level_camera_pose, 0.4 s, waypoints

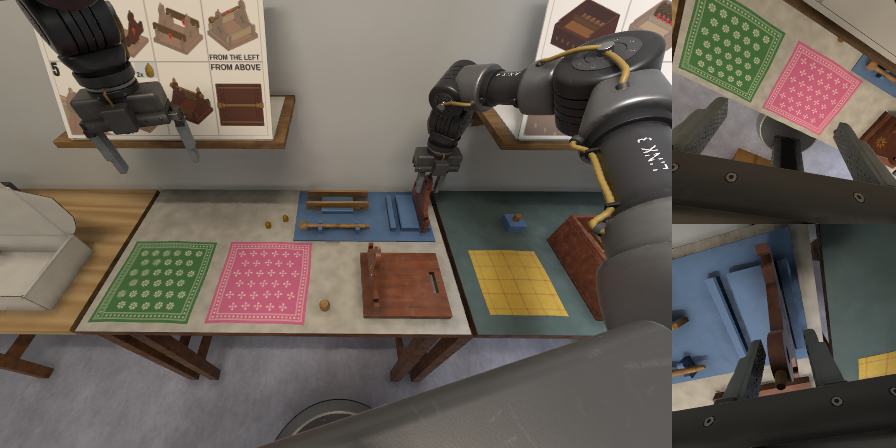R 261 523 574, 1 100 -1, 100 -1 -1, 41. L -317 294 397, 0 100 0, 97 0 26, 110. Base. Head -15 50. Camera 647, 0 77 64, 100 0 0
R565631394501600499600499499041 L421574349500600500597500526110 B500500500 E500500

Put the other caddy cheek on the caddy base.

R565635394501600499600499499040
